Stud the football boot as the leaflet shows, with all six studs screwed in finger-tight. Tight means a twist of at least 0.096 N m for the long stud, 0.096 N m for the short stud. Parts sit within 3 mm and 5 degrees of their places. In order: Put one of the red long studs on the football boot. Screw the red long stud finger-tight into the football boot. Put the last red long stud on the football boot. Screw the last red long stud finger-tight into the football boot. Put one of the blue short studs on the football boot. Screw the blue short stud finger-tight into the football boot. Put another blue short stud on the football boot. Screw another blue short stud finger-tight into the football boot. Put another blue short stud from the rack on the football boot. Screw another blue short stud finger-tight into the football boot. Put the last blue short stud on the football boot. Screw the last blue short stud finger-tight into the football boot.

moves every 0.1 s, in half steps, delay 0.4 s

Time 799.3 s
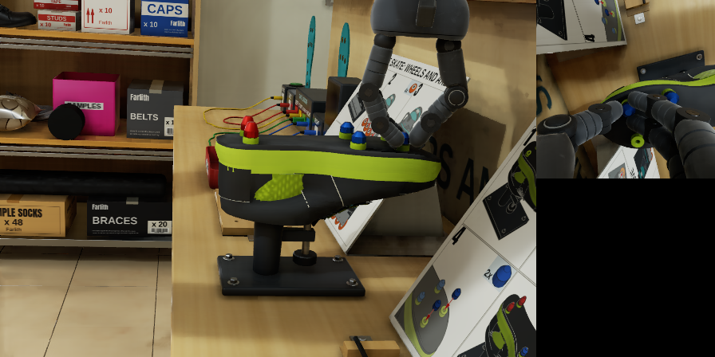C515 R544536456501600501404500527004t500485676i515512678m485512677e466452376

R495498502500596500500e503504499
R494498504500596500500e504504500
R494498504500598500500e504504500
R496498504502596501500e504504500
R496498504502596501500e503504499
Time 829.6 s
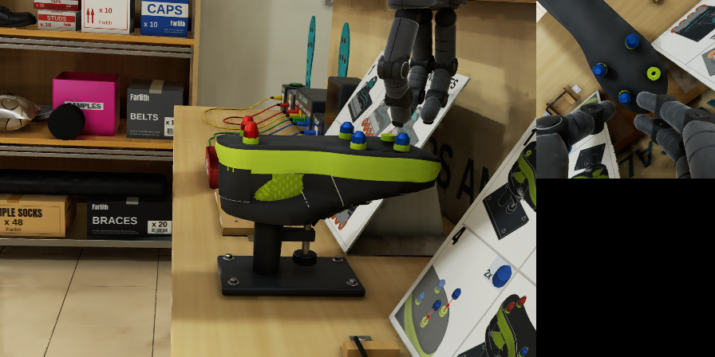C515 R544528456500600501559499581024t500476676i515523678m485522678e454439386

hold
hold
hold
Rt500490504i500509503m500510504
Rt500470507i500531506m500528506
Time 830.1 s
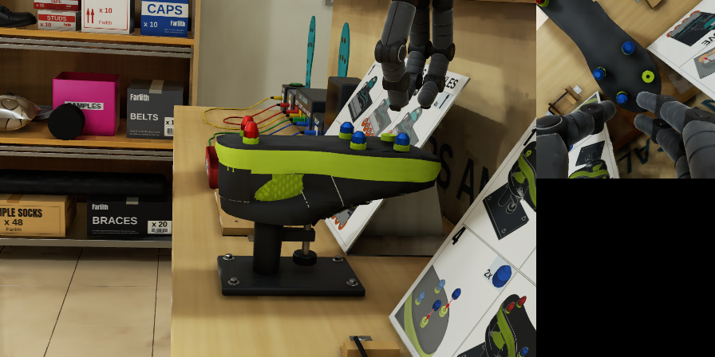C515 R543525458500600501559500581024t500476676i515523678m485522678e453437388

Rt500451504i500548503m500551503
Rt500447498i500557497m500553498
Rt500460494i500540494
Ri500523495m500523495
Rt500490497i500508497
Rt500496498
R498496504t500503499i500496499m500497499
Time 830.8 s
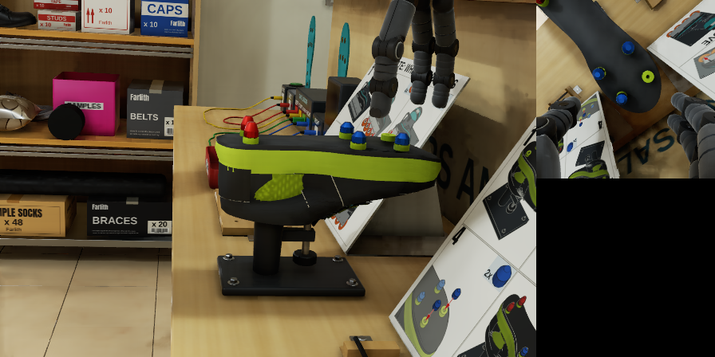C515 R543525458500600501559500581131t500423681i515577682m485575682e453437389

R496496504500492500500t500512500i500488500m500489500
R492496507500482500500t500512500
R487496512500468500500t500511499i500489499m500490499e490492511
R485496517498458499500t500508499i500489499m500490499
R481494524498444499500t500506500i500489500m500490500
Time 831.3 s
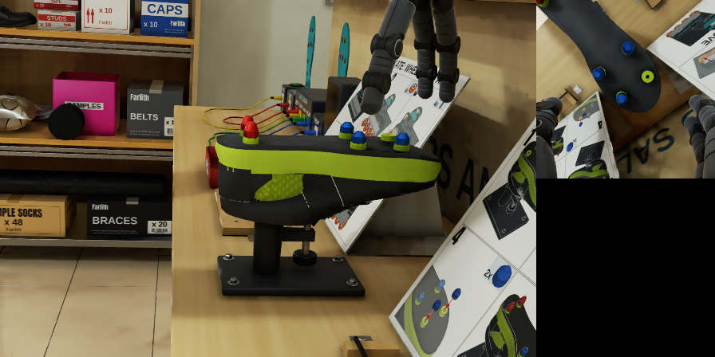C515 R543524458500600501558500581152t500411677i515587678m485587679e453437389

R478494527500436500500t500505500i500488500m500489500
R473494531500432500500t500506500i500487500m500488500e491490509
R469494536500430500500t500507500i500488500m500489500e496496507
R466494541500430500500t500508500i500488500m500489500
R465496543500430500500t500508500i500488500m500488500e497496510
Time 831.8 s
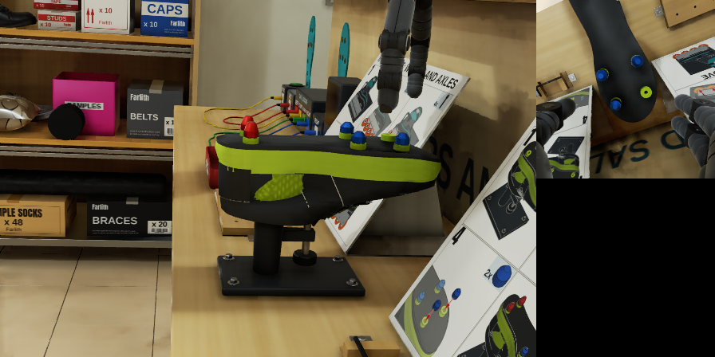C515 R540524462500600500524500597121t500426677i515569678m485570678e450434392

R463496547500430500500t500509500i500488496m500488500e504500509
R462498550500430500500t500509500i500488490m500488494
R460498554500430500500t500510500i500487483m500488488e500498518
R455496558500430500500t500509500i500488486m500487483e504498518
R453498559499430502500t500510497i500489492m500489488
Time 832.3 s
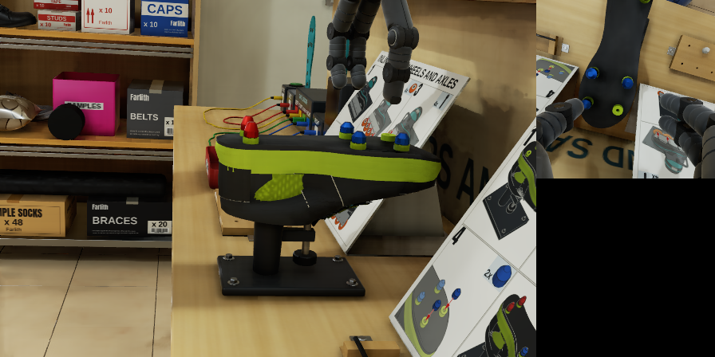C515 R532523472500600500460500592092t500437677i515550678m485552678e446431395

R454502562499432502500t500512489i500490497m500490493e505498521
R453506564500432500500t500512486i500487500m500490498e513506518
R455510563500430500500t500512485i500495500m500488499
R454512564499430502500t500510491i500495500m500495500e513504524
R452512570499430502500t500508496i500497500m500495500e521508526
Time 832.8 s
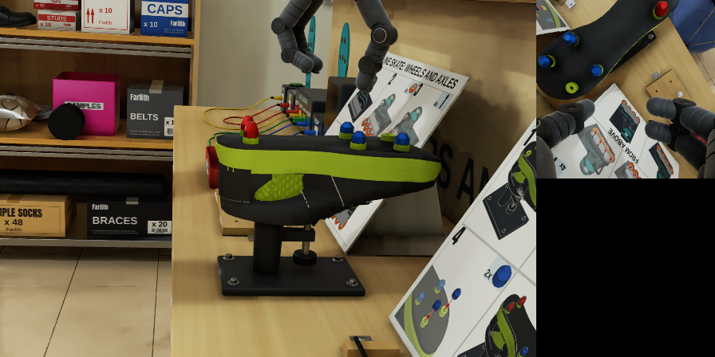C515 R521523486500600499413501549057t500452675i515530660m485533661e445430400

R454518571499430502500t500506499m500497500
R456520570500430500500t500505500
R454524569502430501500t500508500
R455530567502430501500t500506500
R457538564499432502500t500505500e499500542
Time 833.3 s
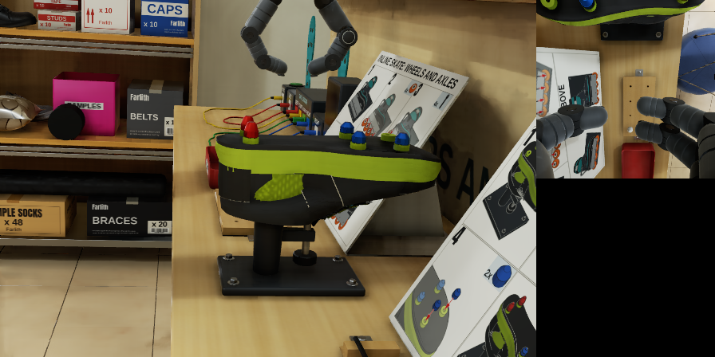C515 R509527503501600498401500487029t500469659i515521660m485522660e447430407

R460542563499430502500t500500499i500498499m500498499
R464546558502430501500t500503498i500496498m500496498
R468548551502430501500t500501499i500498499m500499499
R473554545500430500500t500504499i500497499m500498499e504504538
R475556541500430500500t500501501i500502501m500502501
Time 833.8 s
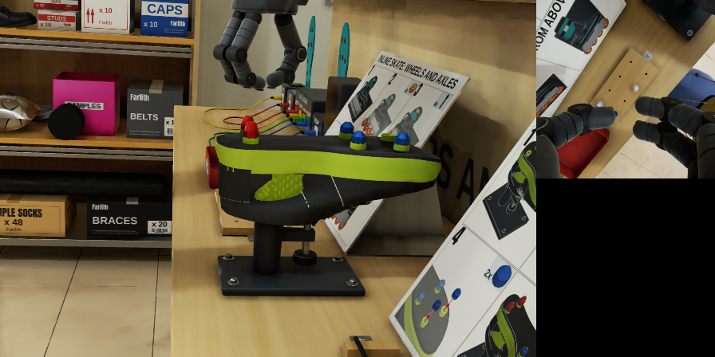C515 R498536520501600497429499430019t500478659i515520660m485519660e446429419

R478560536499430502500
R480560530501430503500
R485560526502430501500e505508534
R488558521502430501500
R489554517500430500500
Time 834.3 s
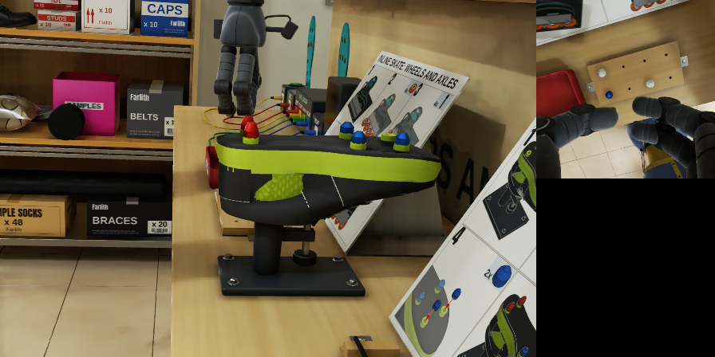C515 R491550533502600497486498401015t500480658i515517659m485517659e446429431

R494550513500434500500
R495546511500442500500
R496542509499450502500e517514520
R496538507500464500500e533522510
R498534504500476500500
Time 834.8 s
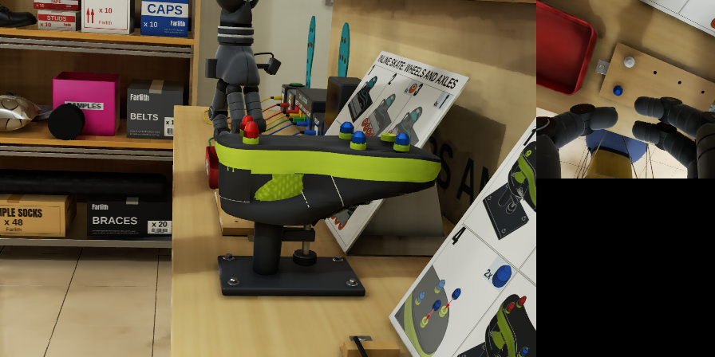C515 R488566539502600498549497413016t500480658i515519660m485519660e446431441

R499528502500488500500
R496520503500496500500
R495512502
R496508500
R497502501
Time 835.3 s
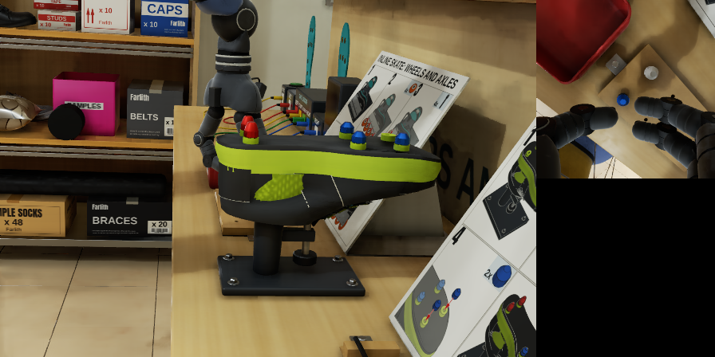C515 R488577540502600498576497435016t500480658i515519660m485519660e451435446

hold
hold
hold
R497500501
R497502501
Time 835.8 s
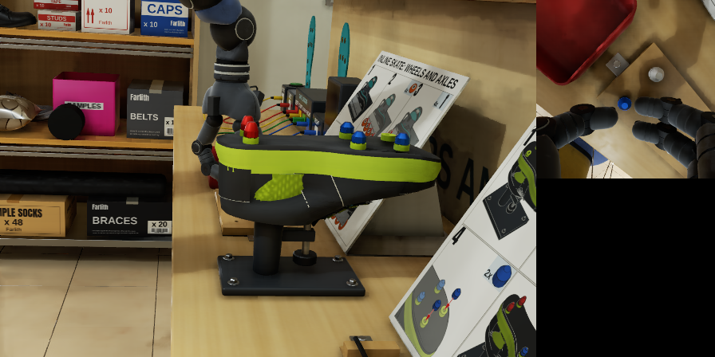C515 R487580540502600498577497436016t500480658i515519660m485519660e452436447

R497504501
R497504501
R497506501
R496508500
R496508500
R497508501
R500506500
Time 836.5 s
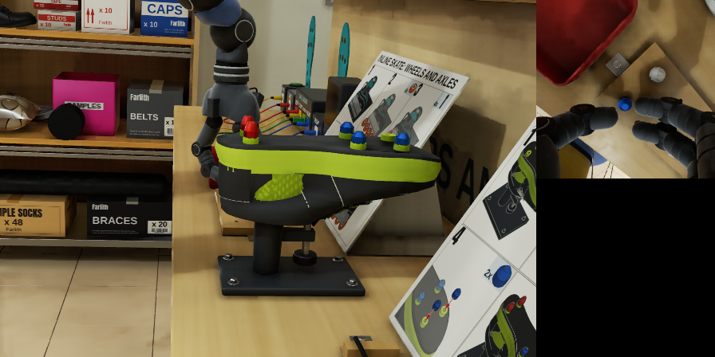C515 R487581540502600498577497436016t500480658i515519660m485519660e453436447

R500506500
hold
R497502501
hold
hold
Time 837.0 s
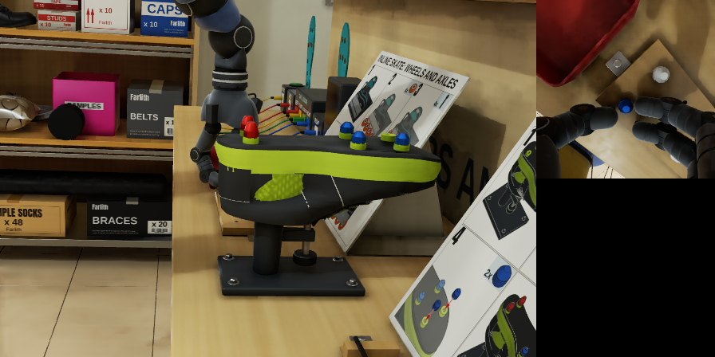C515 R487583540502600498577497436016t500480658i515519660m485519660e454437448

hold
Rt500505500i500495500m500496500
hold
Ri500495500m500496500
Rt500499500i500499500m500496500
Ri500500499m500496501
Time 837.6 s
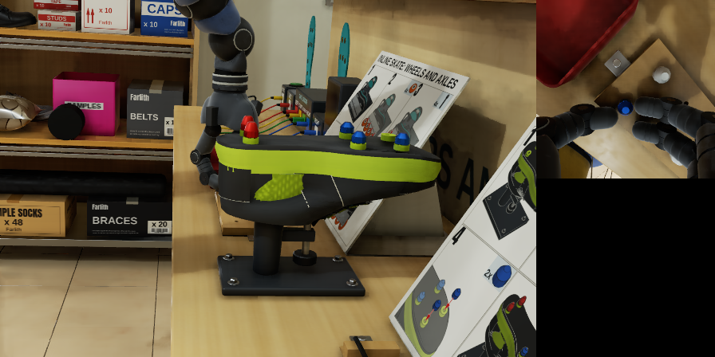C515 R487584540502600498577497436016t500480658i515519660m485519660e454438448

Rm500496501
Rm500495500
Rm500495499
Rt500502500i500499500m500499499
Rt500503500i500497500m500498500
Rt500505500i500496500
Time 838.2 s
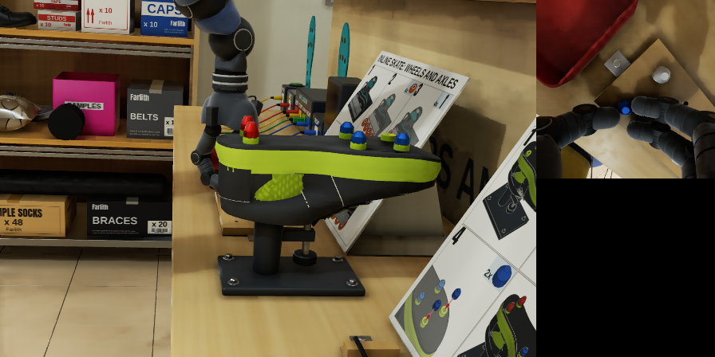C515 R487584540502600498577497436009t500482658i515516660m485512660e454438448

Rt500501500i500499500m500499500
Rt500503498i500498499m500499499
Rt500504497i500497498m500498499
Rm500498499
R497500501t500505498i500495498m500497499
hold
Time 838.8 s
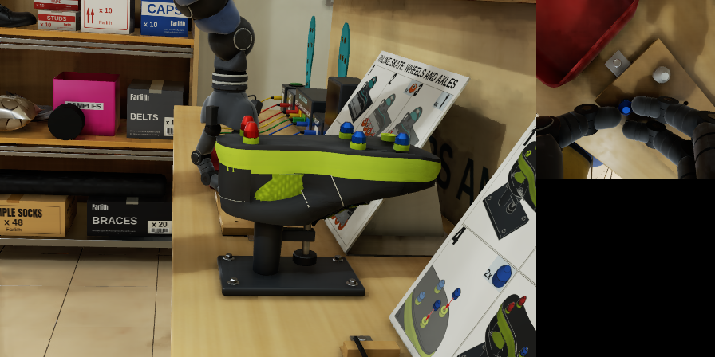C515 R487584540502600498577497436006t500483659i515516661m485507660e454438448

hold
hold
R497498501
R496496503
hold
R497494501
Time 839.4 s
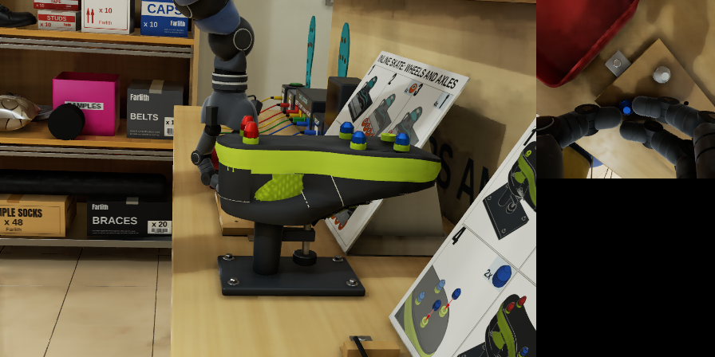C515 R487584540502600498577497436004t500484659i515516660m485504658e454438448

R497492501
R497492501
R497492501
R497492501
R497492501
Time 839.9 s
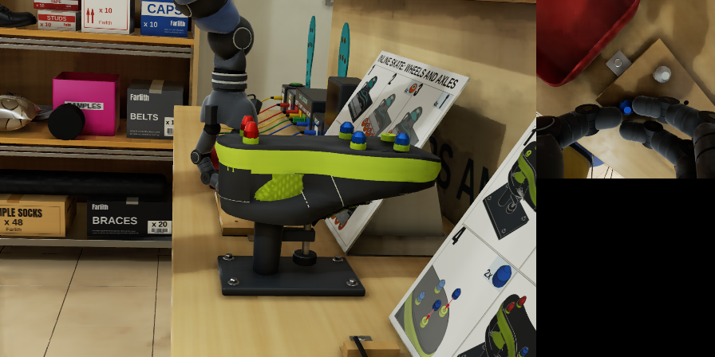C515 R486583540502600498577497436003t500485659i515517661m485504658e454438448

hold
hold
R498498504
hold
hold
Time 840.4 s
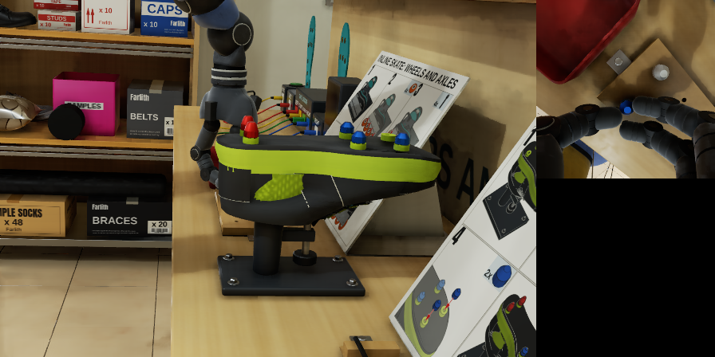C515 R486582540502600498577497436003t500485659i515517661m485504658e453437447

hold
R498496499
R500492500
R499488502
R498484504
R497478501500502500500
R498474499
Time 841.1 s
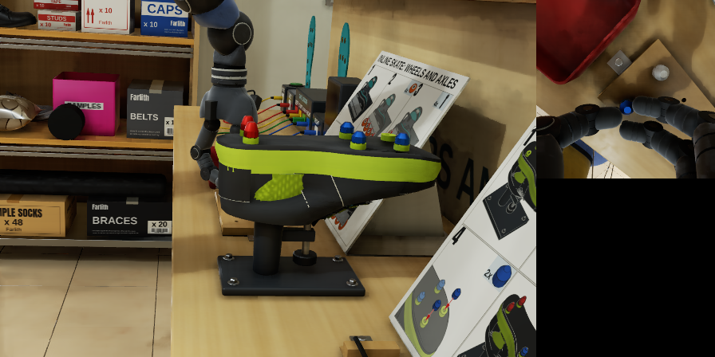C515 R486581540502600498577497436003t500485659i515517661m485504658e453437447

R498472499
R500468500498502499500
R500462500i500493497
R500458500500502500500
R502454496500504500500
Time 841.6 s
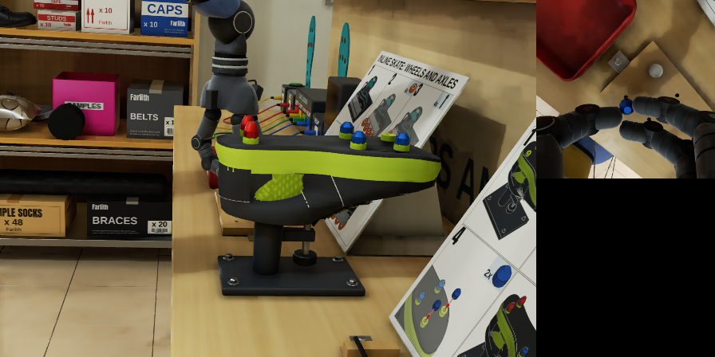C515 R486576540502600498576497435003t500485659i515517661m485504658e451435445

R501452494
R503450495498502499500
R503448495498502499500
R506446492500504500500e487490480
R508442488500504500500e500496473
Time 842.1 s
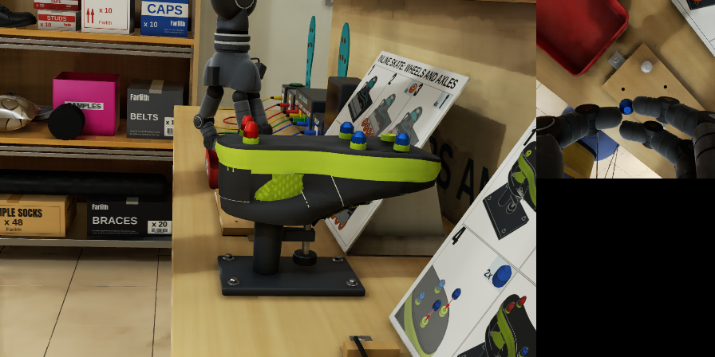C515 R487566539502600498574497433003t500484659i515516661m485504658e447432442

R512442484498504499500
R514442480498504499500
R516442477498504499500e488492479
R520444474498504499500e505500471
R524446470
